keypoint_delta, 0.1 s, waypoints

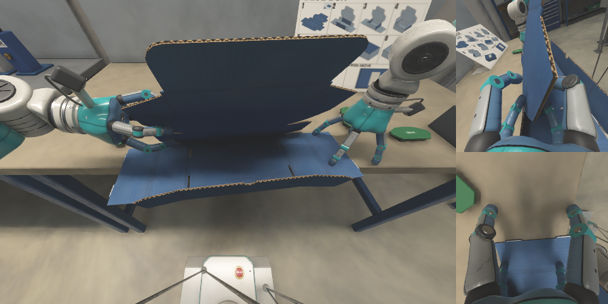R 302 293 269, 3 100 0, -69 2 -72, 126, tips 0 -73 123, 73 0 123, 0 73 123, -73 0 123. L -111 188 221, 96 25 11, 21 -41 -89, 38, tips 0 29 123, 29 0 123, 0 -22 121, -29 0 123. Base. Head 0 50. Camera 1106, 0 77 64, 100 0 0

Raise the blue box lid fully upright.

R498513497506496493513504508t500501500i499500500m500487504r516500504 L498490519502492498498510500t500500500i500500500m500494502r499500500 B500500500 E499497
